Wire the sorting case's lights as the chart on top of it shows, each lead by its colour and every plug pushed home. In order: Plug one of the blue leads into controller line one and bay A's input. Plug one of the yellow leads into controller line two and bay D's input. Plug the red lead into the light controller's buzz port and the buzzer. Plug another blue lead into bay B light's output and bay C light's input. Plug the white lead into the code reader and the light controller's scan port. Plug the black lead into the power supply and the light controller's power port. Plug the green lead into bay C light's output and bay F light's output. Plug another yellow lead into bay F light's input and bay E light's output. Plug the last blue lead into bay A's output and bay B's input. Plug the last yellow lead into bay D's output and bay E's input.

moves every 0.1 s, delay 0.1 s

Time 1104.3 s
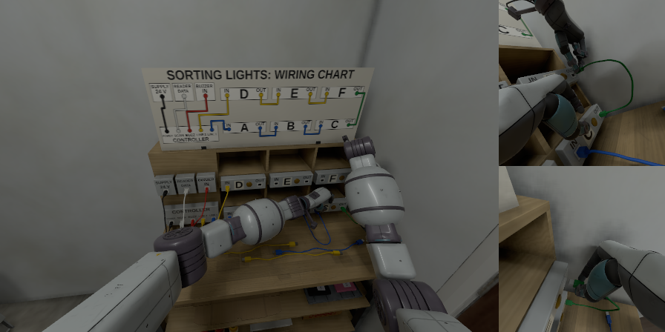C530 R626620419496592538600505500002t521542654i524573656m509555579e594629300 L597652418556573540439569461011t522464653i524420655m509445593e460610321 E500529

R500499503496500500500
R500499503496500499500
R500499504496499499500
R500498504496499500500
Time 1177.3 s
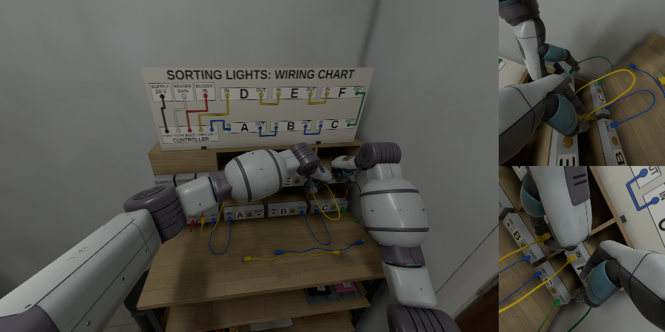C530 R604615412533592524463490592014t521534653i523583655m509555593e599637289 L570622409490589544405505468003t521459654i524427655m509444579e447584332 E500529

R505505498500514500500 L501498506499505500500
R505504497500514500500 L501497506499505500500t500493498
R505504497500513500500 L501498505499504499500
R505504498500512500500 L501498505499504499500
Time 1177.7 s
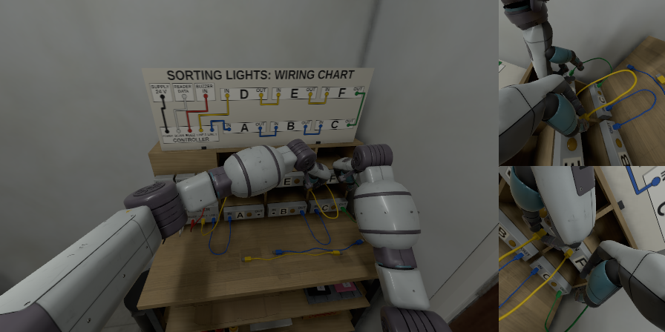C530 R607618410536592516482489598014t521534653i523583655m509555593e596639289 L570621411493590543403505475003t520459654i524427655m509444579e448582332 E500529

R505503498500511500500 L501498505499504500500
R504503498500510500500 L501499504499503500500
R504502498500508500500 L501499503500503500500
R503502499500506500500 L500498503500502500500
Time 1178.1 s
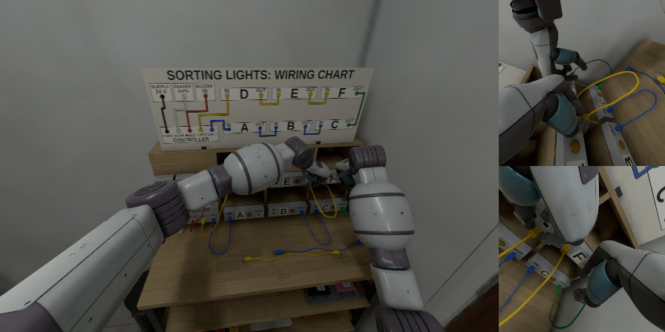C530 R609619409537592510499489599014t521534653i523583655m509555593e593640289 L571620413496590543402505481003t520458653i524427655m509444579e449581333 E500529

R502501500500505500500 L500498502
R501501500 L501499501500501500500
R501501500500502500500
L500500501
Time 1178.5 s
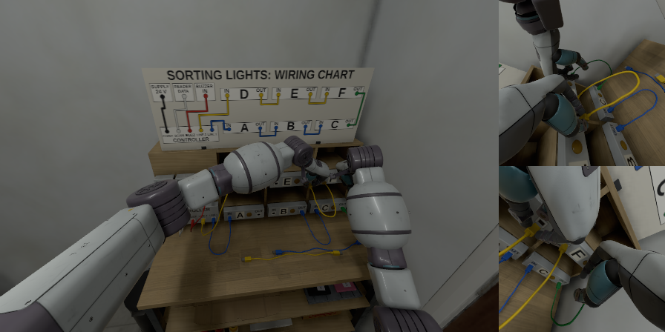C530 R610620409538592508504489599014t521534653i523583655m509555593e592640290 L571620414497590543402505482003t520458653i524427655m509444579e449581333 E500529

hold
L500500500
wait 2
L500500500499500500500
L500499501498499499500
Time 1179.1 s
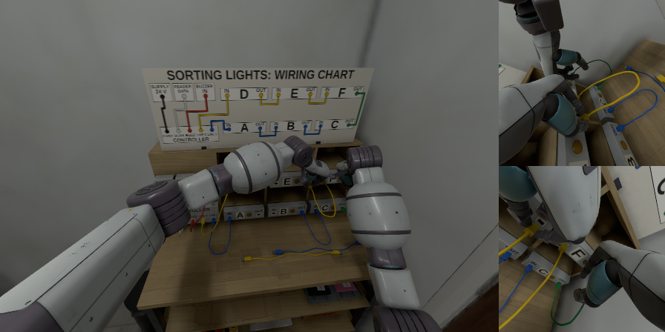C530 R610620409538592508505489599014t521534653i523583655m509555593e592640290 L571620414497590543402505482003t520458653i524427655m509444579e450581333 E500529

L500499502
L499499503498498499500
L499499503498498498500
L500498502498498498500
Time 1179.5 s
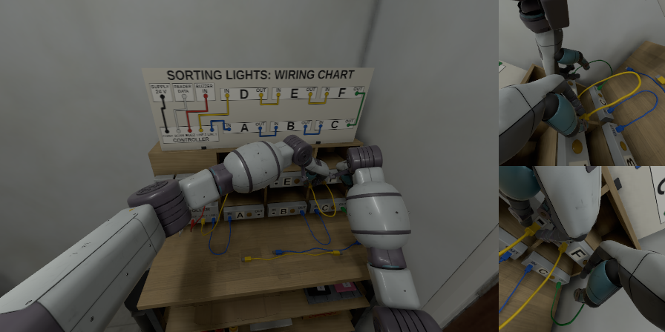C530 R610620409538592508505489599014t521534653i523583655m509555593e592640290 L571619415497592540402506480003t520458653i524427655m509444579e450581333 E500529

L500499501
L500499501499499500500
L500500501
hold
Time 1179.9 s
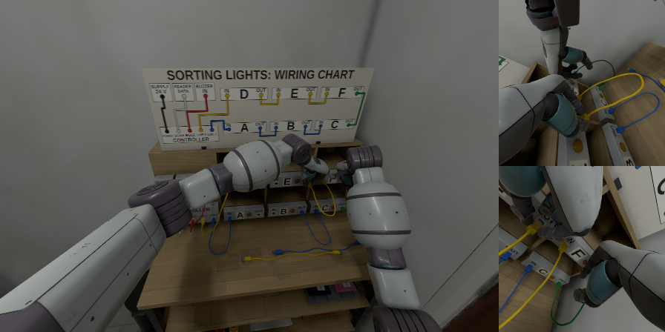C530 R610620409538592508505489599014t521534653i523583655m509555593e592640290 L571619415498592538403507478003t520458653i524427655m509444579e451581333 E500529

hold
hold
L500500501t502494499
L500501501
L500501501501501500500
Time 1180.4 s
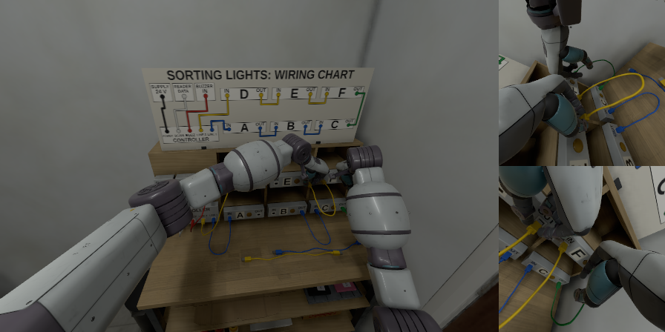C530 R610620409538592508505489599014t521534653i523583655m509555593e592640290 L571619416498592538403507478003t520459654i524427655m509444579e451581333 E500529

L500501502502501500500
hold
L500500502
L499500502
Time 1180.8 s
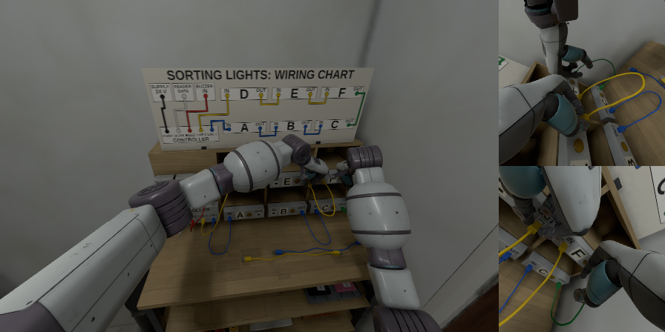C530 R610620409538592508505489599014t521534653i523583655m509555593e592640290 L571619416498592540403507479003t520459654i524427655m509444579e451581333 E500529

L499500502
hold
L500500501
hold
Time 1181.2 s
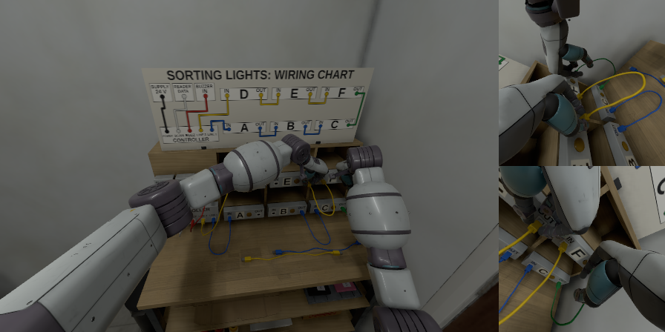C530 R610620409538592508505489599014t521534653i523583655m509555593e592640290 L571619417498592540403507479003t520459654i524427655m509444579e451581333 E500529

L500500501
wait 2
R500500500 L500501501t501491497i501508497
L499501502t501489497i501510497
Lt502488496i502511496
L499500502t502487496i502512496
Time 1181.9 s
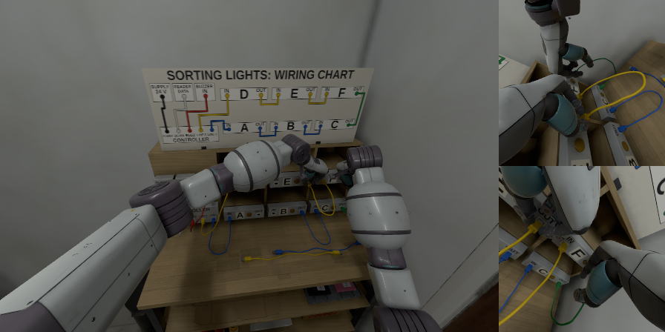C530 R610620409538592508505489599014t521534653i523583655m509555593e592640290 L571619417498592540403507479002t520458653i524427655m509444579e451581333 E500529

Lt502486496i502514495m500500499
L500500502
hold
hold
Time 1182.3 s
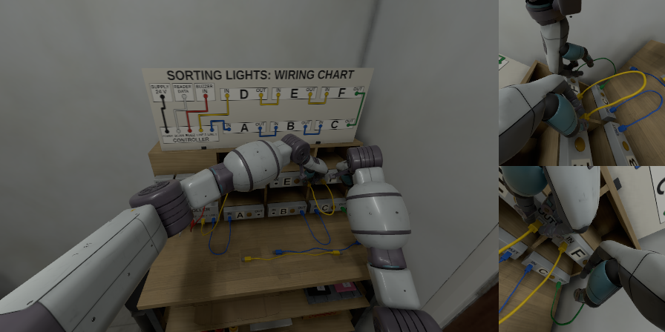C530 R610620409538592508505489599014t521534653i523583655m509555593e592640290 L571619418498592540403507479002t521458653i524428654m509444578e451581333 E500529

L499501502
hold
hold
hold
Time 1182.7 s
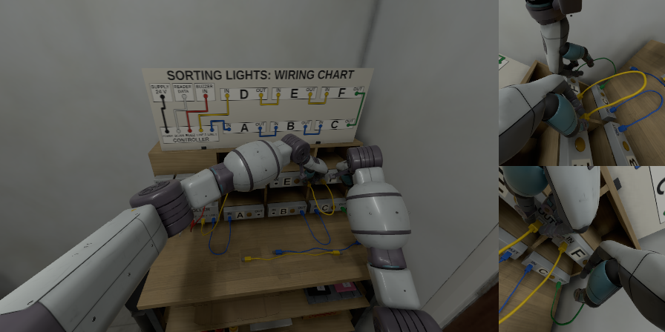C530 R610620409538592508505489599014t521534653i523583655m509555593e592640290 L571619418498592540403507479002t521458653i524428654m509444578e451581333 E500529

hold
L499500503
hold
L499501504
hold
L499501503
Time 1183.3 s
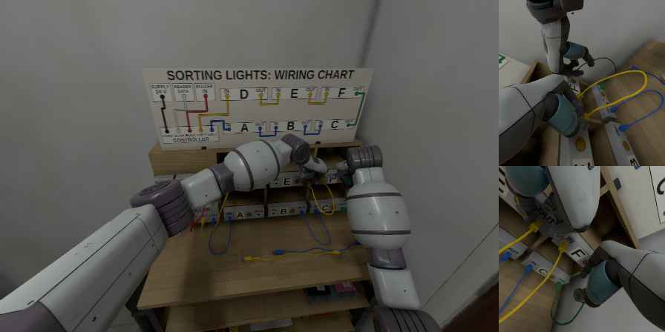C530 R610620409538592508505489599014t521534653i523583655m509555593e592640290 L571619418498592539403507479002t521458653i524428654m509444578e452581333 E500529

L499501503
hold
L499501503
hold
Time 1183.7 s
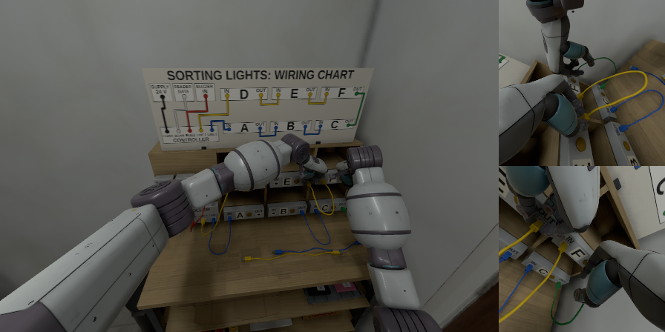C530 R610620409538592508505489599014t521534653i523583655m509555593e592640290 L571619419498592539403507479002t521458653i524428654m509444578e452581333 E500529

hold
L499501503t502478492i504520492m500500501
L499501504t503469488i506528487
L498501505i505529487
L498501506
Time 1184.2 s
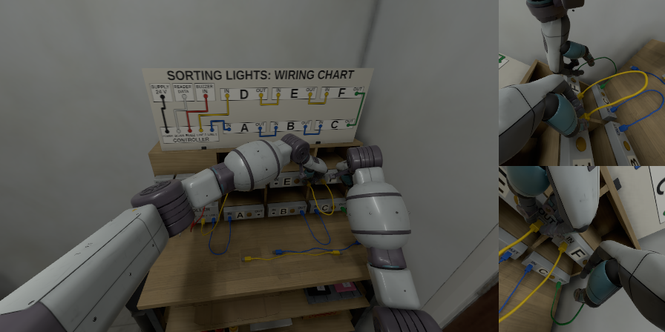C530 R610619409538592508505489599014t521534653i523583655m509555593e592640290 L571619419498592539403507479001t521458653i524428654m509444579e452581333 E500529

L498501506t503469488
L498502506
hold
hold
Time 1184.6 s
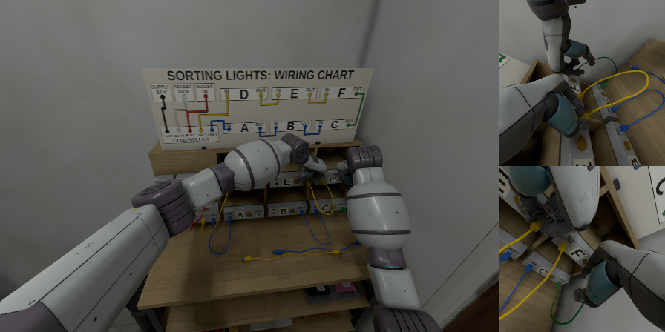C530 R610619409538592508505489599014t521534653i523583655m509555593e592640290 L571619420498592539403507479001t521458653i526429654m509444579e452581333 E500529

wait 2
L498503506
L498504507
L499504507
L498504508
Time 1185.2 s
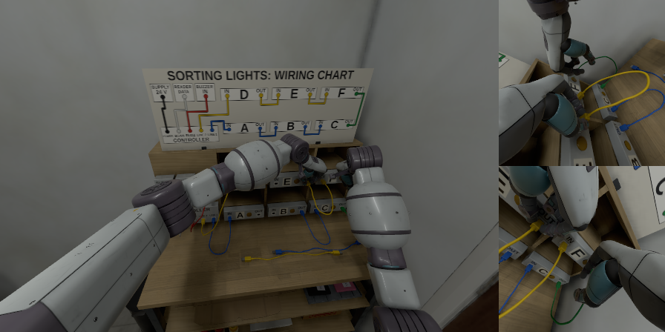C530 R610619409538592508505489599014t521534653i523583655m509555593e592640290 L571620420498592539403507479001t521458653i526429654m509444579e453581333 E500529

L498504508
L498505507
L497505508
hold
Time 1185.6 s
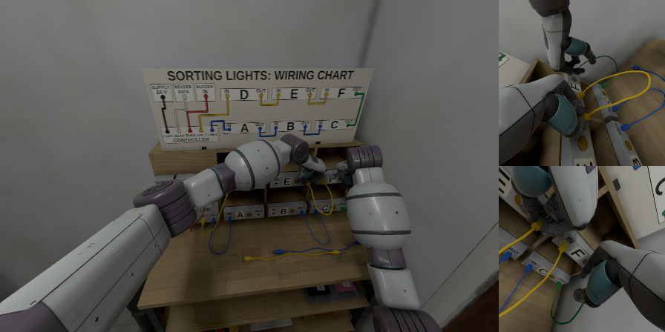C530 R610619409538592508505489599014t521534653i523583655m509555593e592641291 L571620421498592540403507479001t522458653i526429654m509444579e453581334 E500529

L497506509
hold
Lt503468487i504528487m500500499
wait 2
L496506509
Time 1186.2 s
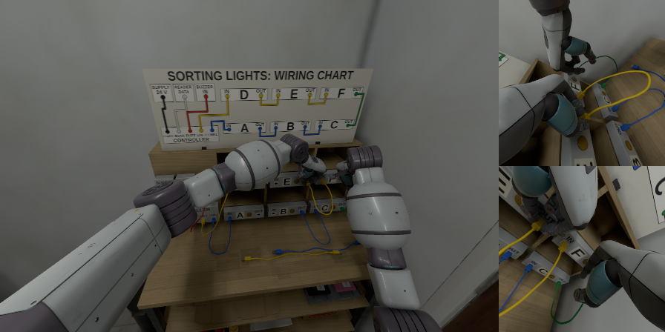C530 R610619409538592508505489599014t521534653i523583655m509555593e592641291 L570620421498592540402507479001t522458653i525428654m509444578e453581334 E500529

hold
L495507510
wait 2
L496506509
L496506508
L497505507
L497504506
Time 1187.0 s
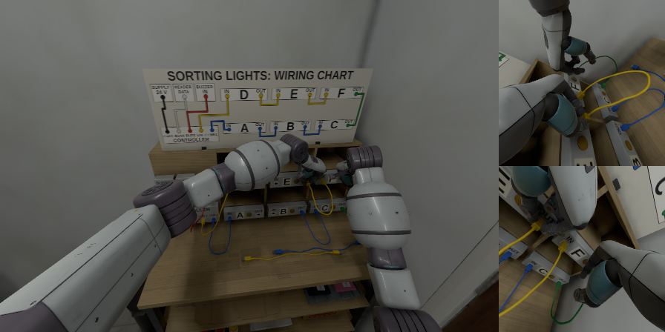C530 R610619409538592508505489599014t521534653i523583655m509555593e592641291 L570620421499592540402507479001t522457653i525428654m509444578e453581333 E500529

L498503505
L498502504
L498502503
L499502502
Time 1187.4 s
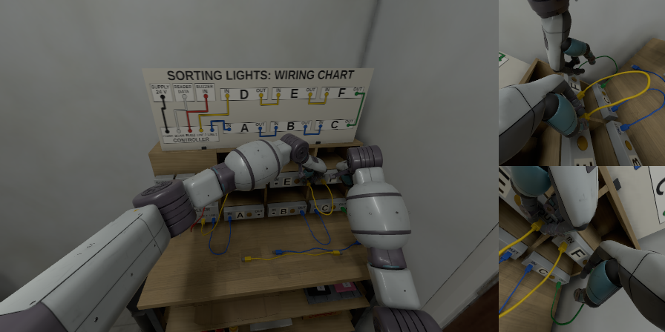C530 R610619409538592508505489599014t521534653i523583655m509555593e592640290 L571620420498592540403507479001t521457653i524428654m509444578e453581333 E500529

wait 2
L499502502
L499501501
L499501500
L499501499
Lt505471489i505526489
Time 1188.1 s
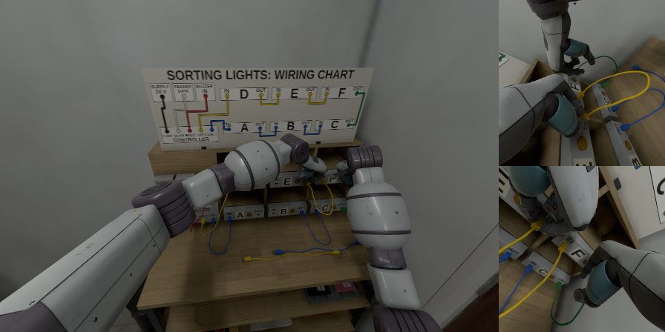C530 R610620409538592508505489599014t521534653i523583655m509555593e592640290 L570620420498592540403507479001t520457653i524428654m509444578e452581332 E500529

Lt504478493i503519493m500499499
Lt504480493i503518493
Lt504486496i502513496
Lt503488497i502511497
Lt501496499i501504499
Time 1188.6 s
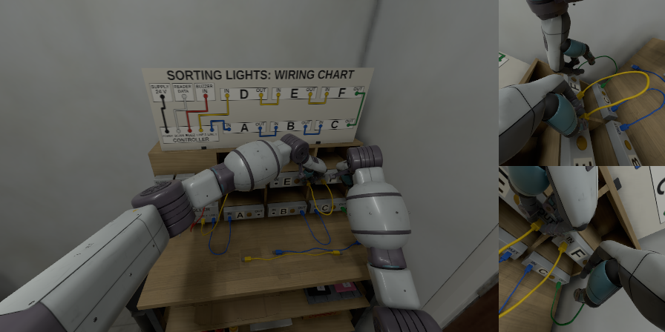C530 R610620409538592508505489599014t521534653i523583655m509555593e592640290 L570620420498592540403507479002t520457653i524427655m509443578e452581333 E500529

Lt499500500i500501500
Lt500501500i500500499
hold
Lt501501500i500500499
Lt501503500i500498500
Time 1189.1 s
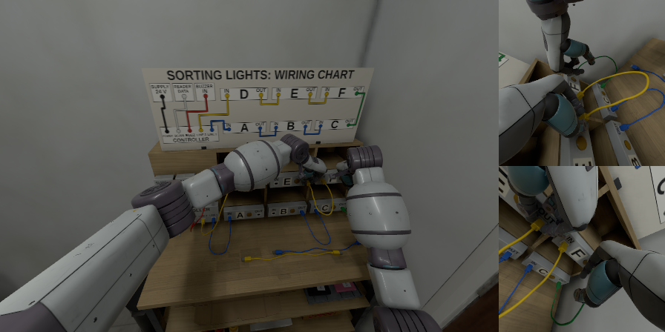C530 R610620409538592508505489599014t521534653i523583655m509555593e592640290 L570620420498592540403507479005t520459653i524425654m509443577e452581332 E500529

Lt501508499i499493500m500500502
Lt501507500i499491500m500502508
Lt501504500i499494500m500502510
Li500499500m500500507
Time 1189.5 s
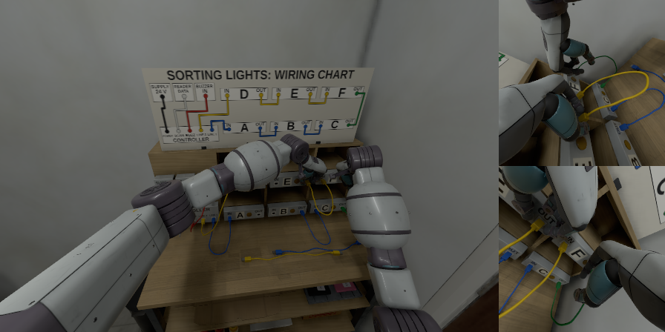C530 R610620409538592508505489599014t521534653i523583655m509555593e592640290 L570620420498592540403507479015t521466653i523417654m509445585e452581333 E500529

Lm500500503
Lm500500503
hold
Lm500500503
Ri500499500 Lm499500504
R500501498 Lt500498500
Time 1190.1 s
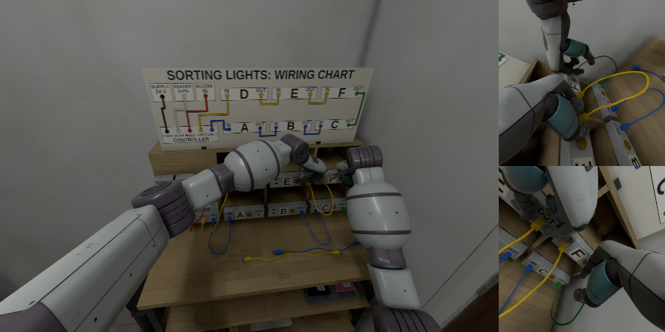C530 R610620409538592508505489599014t521534653i523583655m509555593e592640290 L570620420498592540403507479014t521466653i523418654m509446590e452581332 E500529

R501502496 L501500500t500493499i500505499m500500499
R502503493499499499500 L501499499t501500500i499499500m500500501
R503503490 L500497499t500496499i500503499m500500499
R503505487500498500500e501509490 L499496499t500503501i500498501m500500501
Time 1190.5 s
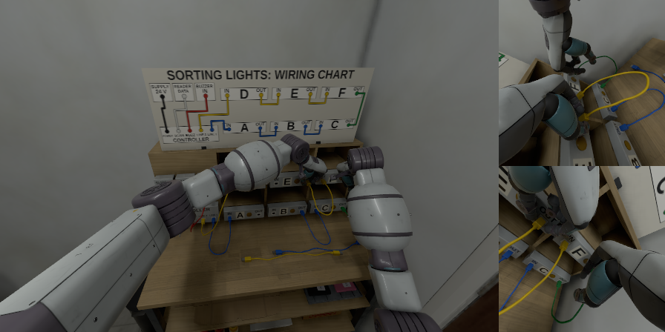C530 R610620407538592508504490599014t521534653i523582655m509555593e593642288 L571620419498592540403507479011t522463653i523419654m508446592e452581332 E500529

R504507484500498500500 L500495499e498495502
R504508480499498500500 L500495500m500500501
R506507477499497499500 L500492500
R506509473499496499500 L500493499
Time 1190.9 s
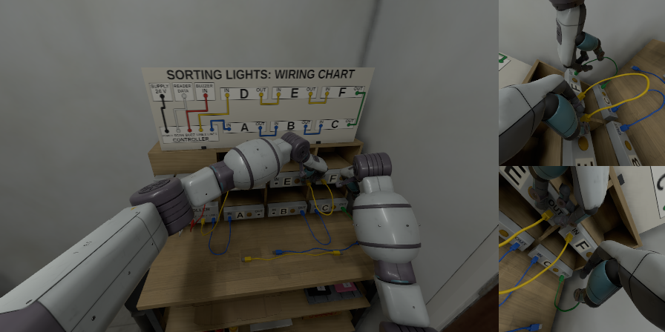C530 R612622399538592509501490599014t521534653i523582655m509555593e595646280 L570617419498592540403507479013t521465654i523418655m508446593e452579333 E500529

R507511469499496500500 L500492498
R509512468499496500500 L499491498
R509515470499496499500 L498492497500499500500
R509522478498496499500 L494495494500496500500
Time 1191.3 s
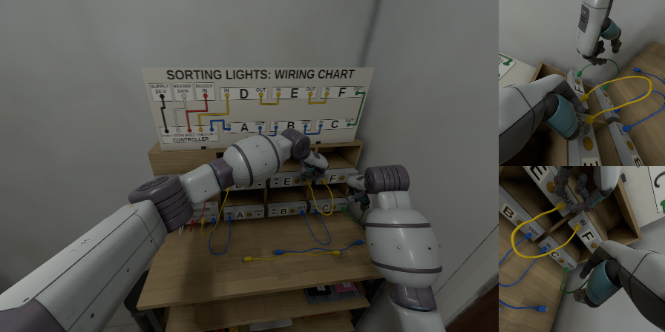C530 R615627386539591511494491599014t521534653i523582655m509555593e599652268 L570614418498592540403507479013t521465654i523418655m508446593e451578333 E500529

R508528488498496499500 L490496491500494500500
R508534496499495499500 L486498490500492500500
R508537500499495499500 L484500488500490500500
R508536502499495500500 L485501486499489500500
